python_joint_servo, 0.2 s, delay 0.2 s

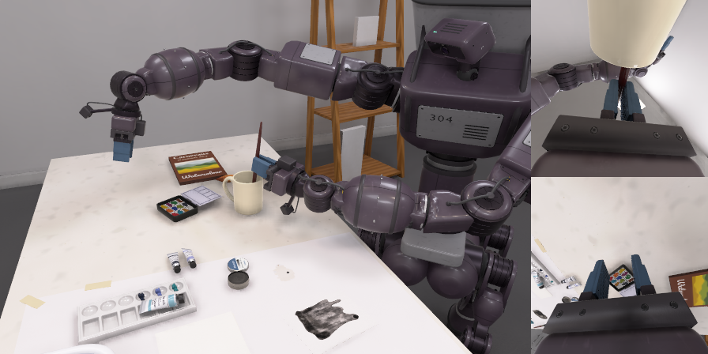R joints 86 102 -65 57 108 -70 -146, 684 -757 156, 24 -8 -97, -81 -57 -15, 37. L joints 98 -1 -65 64 -5 19 -117, 565 -425 143, -15 -97 19, 99 -15 1, 9. Torso joints 100. Camera 1401 5 562, -81 -40 -43, -44 90 -1
right.servo_j([1.506, 1.783, -1.140, 1.002, 1.878, -1.226, -2.540])
right.gripper.move(0.037)
left.servo_j([1.715, -0.016, -1.138, 1.124, -0.086, 0.334, -2.037])
left.gripper.move(0.009)
torso.move(0.100)

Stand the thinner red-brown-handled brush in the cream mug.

right.servo_j([1.506, 1.782, -1.140, 1.001, 1.878, -1.226, -2.541])
left.servo_j([1.693, -0.027, -1.138, 1.101, -0.098, 0.354, -2.052])
left.gripper.move(0.000)
